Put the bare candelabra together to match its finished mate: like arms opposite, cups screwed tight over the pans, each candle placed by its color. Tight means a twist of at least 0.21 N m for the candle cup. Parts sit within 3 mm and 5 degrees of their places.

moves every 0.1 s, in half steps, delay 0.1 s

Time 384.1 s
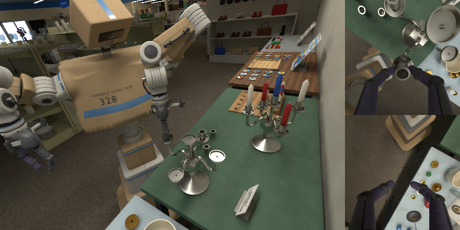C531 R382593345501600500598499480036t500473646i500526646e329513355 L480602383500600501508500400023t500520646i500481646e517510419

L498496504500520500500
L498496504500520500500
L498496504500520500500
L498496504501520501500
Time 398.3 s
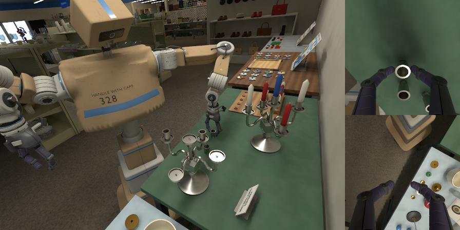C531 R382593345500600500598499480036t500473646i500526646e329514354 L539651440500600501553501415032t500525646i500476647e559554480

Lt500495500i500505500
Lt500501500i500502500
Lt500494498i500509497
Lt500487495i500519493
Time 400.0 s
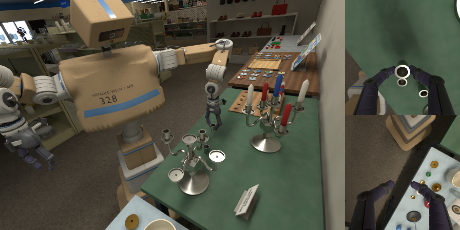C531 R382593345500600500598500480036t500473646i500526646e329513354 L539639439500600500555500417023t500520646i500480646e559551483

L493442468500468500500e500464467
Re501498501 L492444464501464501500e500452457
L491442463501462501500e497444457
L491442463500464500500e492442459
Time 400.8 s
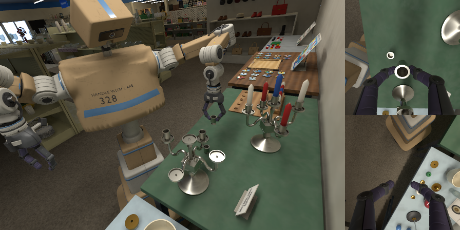C531 R382593345500600500598500480036t500473646i500526646e330513355 L536616424500600500589500454023t500520646i500480646e557532470

L491442463500462500500e479448471
L491444463500464500500e479456471
L494450460500464500500e479464468
L497460457499464501500e479466465
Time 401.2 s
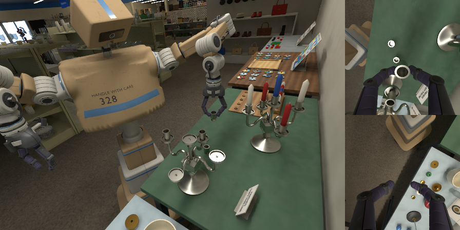C531 R382593345500600500598500480036t500473646i500526646e329513355 L535605416501600500598499479023t500520646i500480646e553522464

L498472456499462501500e477468462
L498478453500462500500e477474459
L498480453500464500500
L498480453500464500500
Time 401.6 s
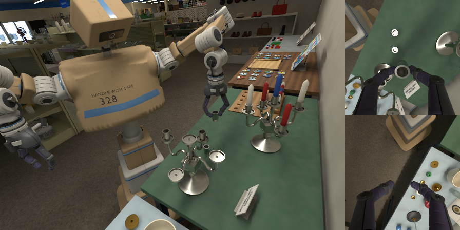C531 R382593345500600500598500480036t500473646i500526646e329513355 L534599406500600500600500506023t500520646i500480646e549515457

L500480452499462499500
L500482455499462499500
L500482455497464500500
L498482453499464501500
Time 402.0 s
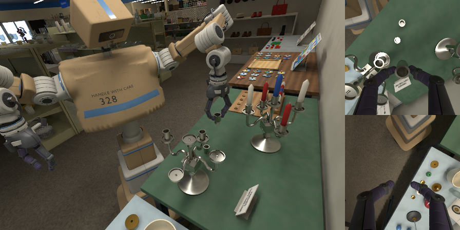C531 R382593345500600499598499480036t500473646i500526646e329513355 L534596396501600500594499533023t500520646i500480646e545514448

L498482453500464500500e470486457
L497480455499464499500e463482458
L497482452499462499500e464488457
L494484452499462499500
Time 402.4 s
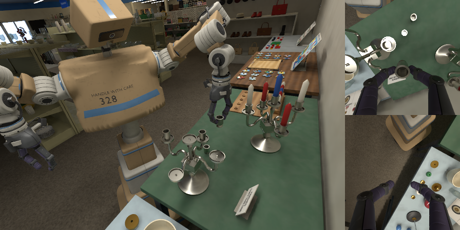C531 R382593345500600500598500480036t500473646i500526646e329513355 L534593386500600501583499556023t500520646i500480646e539511440

L490488447497462500500
L483494445497462500500
L478498445499464499500
L476500446499464499500e445510445
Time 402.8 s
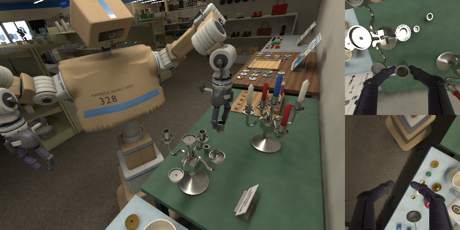C531 R382593345500600499598499480036t500473646i500526646e329513355 L531591374500600500564500577023t500520646i500480646e532512430

L479498446500464500500e441512446
L479496446497462500500
L479498446497464500500
L479502449499464499500
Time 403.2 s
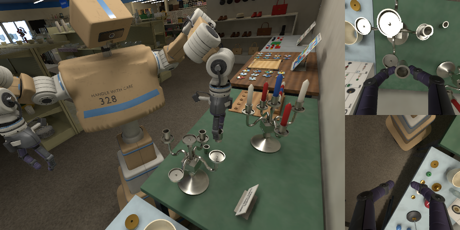C531 R382593345501600499598499480036t500473646i500526646e329513355 L527591362500600500541500591023t500520646i500480646e520514418

L484508461499474499500e443532457
L487516474497482500500e465528473
L496522490499490501500e489522485
L501522501
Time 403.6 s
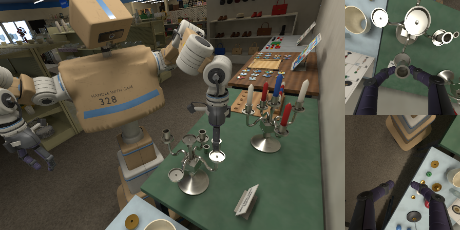C531 R381593345501600500598499480036t500473646i500526646e329513355 L523594354500600500525500597023t500520646i500480646e510521410

L503516503
L501510504
L500504506499500499500
hold
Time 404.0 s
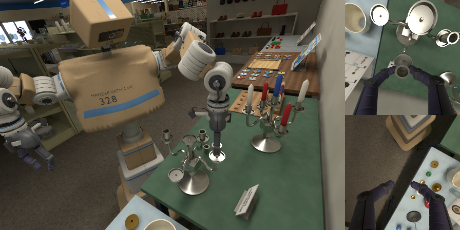C531 R382593345501600500598499480036t500473646i500526646e329513355 L524597353500600500524500597023t500520646i500480646e511523409

hold
hold
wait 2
L502498509
hold
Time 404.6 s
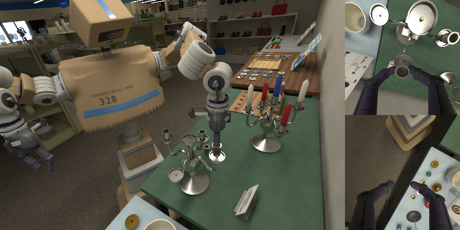C531 R382593345501600500598499480036t500473646i500526646e329513355 L524597354501600500524500597023t500520646i500480646e511522409

hold
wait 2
L500500506
L501502507
L501504507
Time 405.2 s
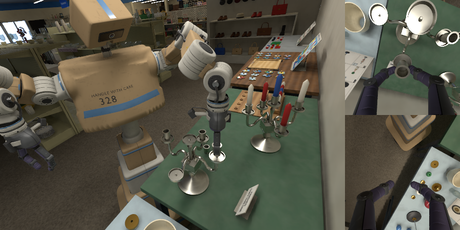C531 R382593345501600500598499480036t500473646i500526646e329513355 L524598354501600500524500597023t500520646i500480646e512522410

hold
L500504506
L501504504
L501504504
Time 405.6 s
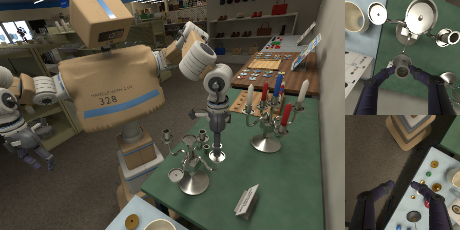C531 R382593345501600500598499480036t500473646i500526646e329513355 L524599354501600500524500597023t500520646i500480646e513522410

L500502506
L498502504
L500502506
L501504504
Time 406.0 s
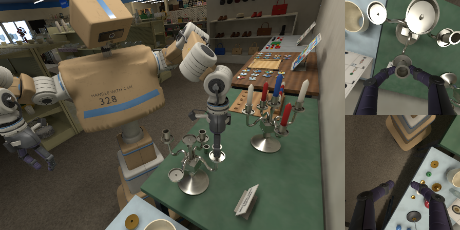C531 R382593345501600500598499480036t500473646i500526646e329513355 L524600354501600500524500597023t500520646i500480646e513523410

L501504504
L500502506
L500498506
hold
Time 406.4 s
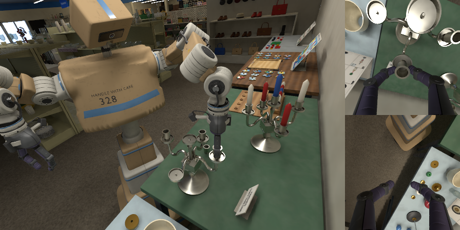C531 R382593345501600500598499480036t500473646i500526646e329513355 L524600354501600500524500597023t500520646i500480646e513523410

hold
L500498506
hold
hold
L498498507
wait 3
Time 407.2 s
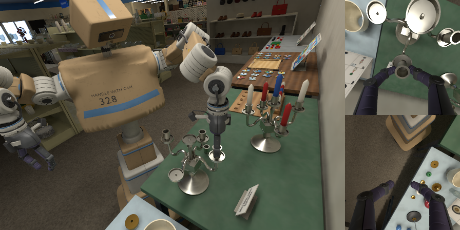C531 R382593345501600500598499480036t500473646i500526646e329513355 L524600354501600500524500597023t500520646i500480646e514523410

L498498504500510500500t500485494i500522491
L498500504500528500500t500487495i500520492
L500500506500552500500t500488496i500519493
L500498506500576500500t500489496i500518494
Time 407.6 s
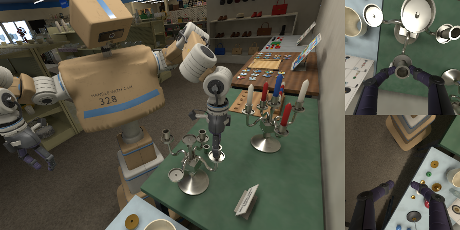C531 R382593345501600500598499480036t500473646i500526646e329513355 L524600354501600500537500593023t500520646i500480646e513523410

L500498506500590500500i500517494
L500500506500594500500t500489496i500516494
L500500506500596500500t500490497i500516495
L500498506500596500500i500515495
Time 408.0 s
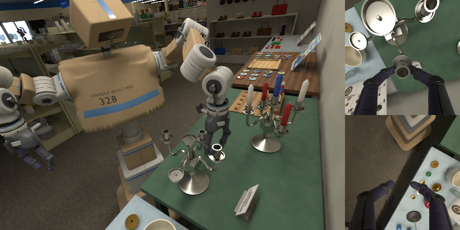C531 R382593345501600500598499480036t500473646i500526646e329513355 L524600354501600500585500553024t500521646i500480646e513520411

L500498506500596500500
L500500506500596500500
L500498503500596500500i500514495
L500498503500594500500
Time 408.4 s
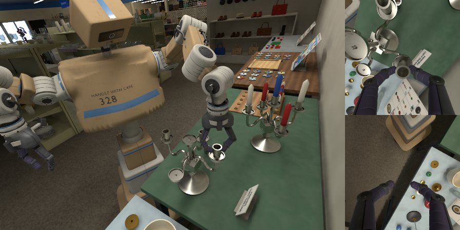C531 R382593345501600500598499480036t500473646i500526646e329513355 L524600354500600500599500487024t500521646i500481646e513517413

L500500503500596500500
L500498506500596500500
L500498506500598500500
L501498504500598500500
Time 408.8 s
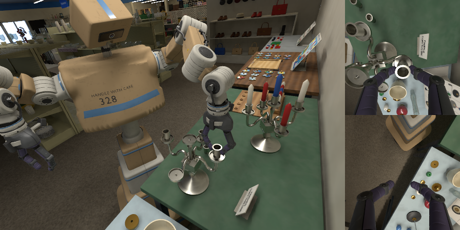C531 R382593345501600500598499480036t500473646i500526646e329513355 L524600354500600500569500428024t500521646i500481646e512517412

L500500503500596500500
L500498503500596500500
L500498506500596500500
L500498506500596500500
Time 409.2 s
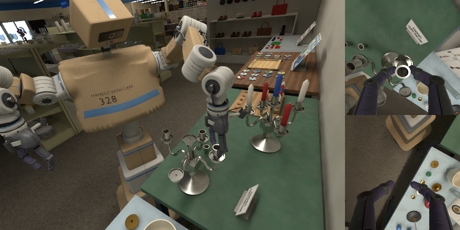C531 R382593345501600500598499480036t500473646i500526646e329513355 L524600354500600500507500400024t500521646i500481646e512518412

L500500506500594500500
L500500503500596500500
L501498504500596500500
L500498506500596500500
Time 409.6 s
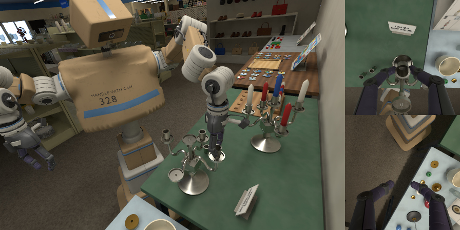C531 R382593345501600500598499480036t500473646i500526646e329513355 L524600354500600500442500418024t500521646i500480646e512517412

L500498506500596500500
L501500504500596500500
L501500504500586500500
L500498503500566500500
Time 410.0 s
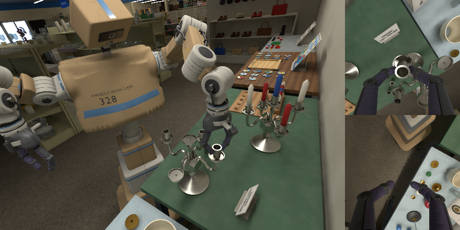C531 R382593345501600500598499480036t500473646i500526646e329513355 L524600354501600500404501473024t500521646i500480646e512517412

L500498503500544500500
L500498506500520500500
L500498506
hold
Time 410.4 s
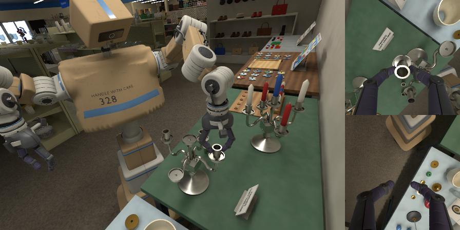C531 R382593345501600500598499480036t500473646i500526646e329513355 L524600354501600500400501499024t500521646i500480646e512517412

hold
Lt500495498i500507498
Lt500501500i500501500
Lt500502500i500498500
Lt500504500i500496500
Lt500507500i500494500
Li500494500
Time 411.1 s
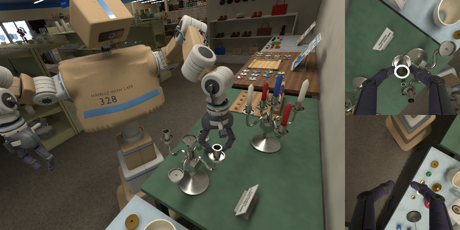C531 R382593345501600500598499480036t500473646i500526646e329513355 L524600354501600500400501499031t500524646i500476646e512517412

Lt500503500i500497500
hold
hold
hold
L501498504500488500500e499518490
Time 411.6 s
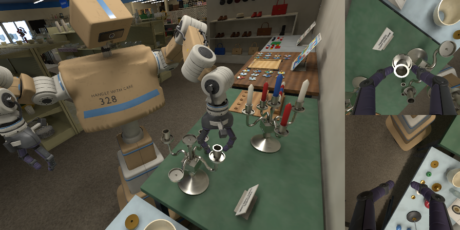C531 R382593345501600500598499480036t500473646i500526646e329513355 L524600354501600500400501499039t500528646i500472647e512517412

L501498504500476500500e501524486
L501500504500462500500e501528486
L501500504500446500500e498526486
L500500506500422500500
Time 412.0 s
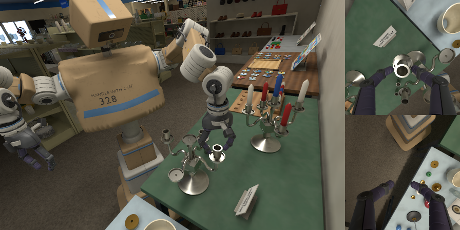C531 R382593345501600500598499480036t500473646i500526646e329513355 L524600354501600500402501478039t500528646i500472647e513520411

L500498506500402500500
L500500506500392500500
L498500504500388500500e491516490
L500498506500388500500e493506495
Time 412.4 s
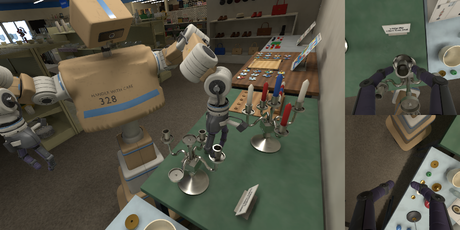C531 R382593345501600500598499480036t500473646i500526646e329513355 L524600354500600500440500420039t500528646i500472647e513525409

L500498506500388500500e495502497
L500498506500388500500e495504497
L500498506500390500500e496504496
L500498506499388499500e496506496
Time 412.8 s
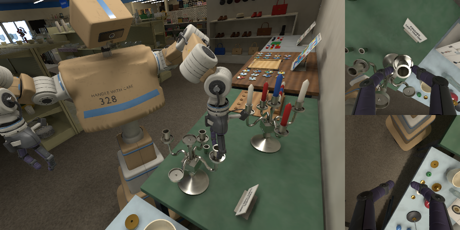C531 R382593345501600500598499480036t500473646i500526646e329513355 L524601354500600500515500401039t500528646i500472647e513525409

L501498504499388499500e496504496
L501500507500386500500e495506497
L500498506500386500500e495504497
L500498506500388500500e496506496
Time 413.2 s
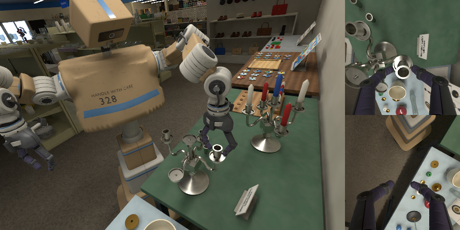C531 R382593345500600500598499480036t500473646i500526646e329513355 L524601354500600500587500451039t500528646i500472647e513525409

L500498506500390500500e496504496
L500500506500388500500e497506497
L500500506500388500500e496508498
L500498506499388499500e496506498
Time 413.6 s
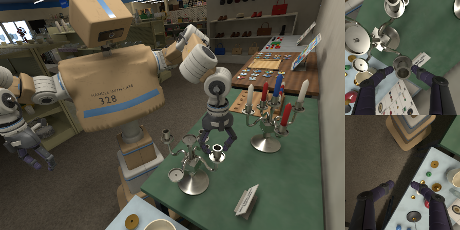C531 R382593345501600500598499480036t500473646i500526646e329513355 L524601354500600500598500518039t500528646i500472647e513525409

L500498506499386499500e497506497
L501496504499388501500e497502497
L501498504499390501500e497502497
L500498506500388500500e497504497
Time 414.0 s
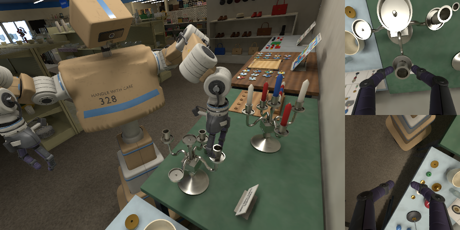C531 R382593345501600500598499480036t500473646i500526646e329513355 L524601354500600500555500584039t500528646i500472647e513525409

L500498506500388500500e497504497
L500498506500388500500e497506497
L500498506499392499500e497508497
L500498506499408499500e497508497
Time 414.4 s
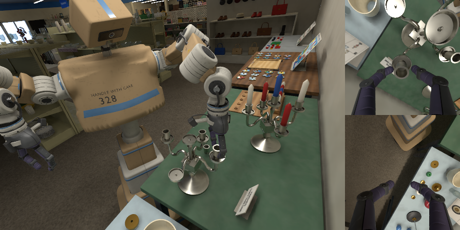C531 R382593345501600500598499480036t500473646i500526646e329513355 L524600354501600501479500598039t500528646i500472647e513525409

L500500506499434501500e497506497
L500498506499464501500e497504497
Le496504498
hold
